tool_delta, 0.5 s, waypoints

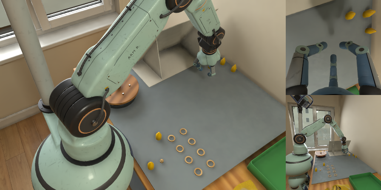R 291 743 790, 18 95 24, 96 -11 -26, 35, tips 0 -26 146, 22 13 147, -22 13 147. Base. Camera 844, -1 76 65, 100 1 0

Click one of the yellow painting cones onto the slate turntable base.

R568591541495508474499t500500500i500499500m500500500 B500500500
